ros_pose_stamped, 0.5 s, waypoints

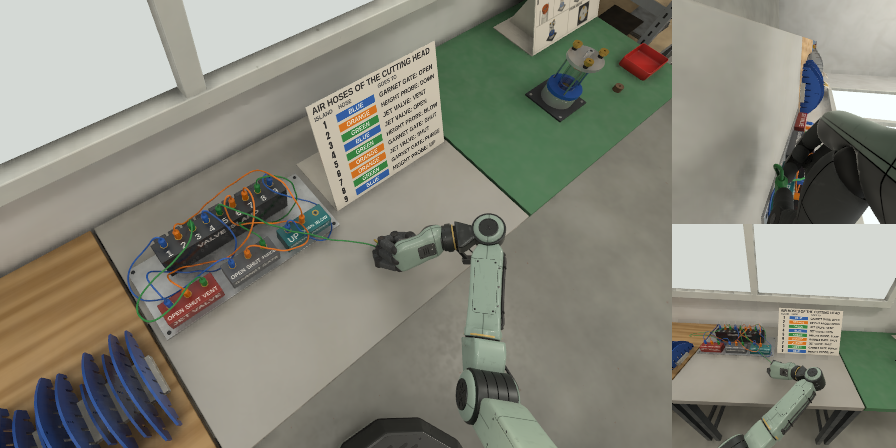R 656 -188 44, 78 24 -57, -24 97 8, 1, tips 22 41 128, 25 68 131, 8 54 76, -13 52 67. Base. Camera 384 187 948, 36 -30 -88, -52 -85 7
pose: {position: {x: 0.6556, y: -0.1882, z: 0.0442}, orientation: {x: -0.089, y: 0.882, z: 0.092, w: 0.453}}
gripper: {position: 0.0010}
thumb: {thumb_x: 0.0220, thumb_y: 0.0410, thumb_z: 0.1284}
index: {index_x: 0.0249, index_y: 0.0682, index_z: 0.1315}
middle: {middle_x: 0.0084, middle_y: 0.0540, middle_z: 0.0758}
ring: {ring_x: -0.0134, ring_y: 0.0522, ring_z: 0.0673}
base: {forward: 0.0000, left: 0.0000, turn_left: 0.000}

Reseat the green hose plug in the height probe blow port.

pose: {position: {x: 0.6532, y: -0.1942, z: 0.0465}, orientation: {x: 0.077, y: 0.883, z: 0.006, w: 0.463}}
gripper: {position: 0.0000}
thumb: {thumb_x: 0.0237, thumb_y: 0.0492, thumb_z: 0.1250}
index: {index_x: 0.0265, index_y: 0.0584, index_z: 0.1262}
middle: {middle_x: 0.0084, middle_y: 0.0533, middle_z: 0.0765}
ring: {ring_x: -0.0134, ring_y: 0.0523, ring_z: 0.0673}
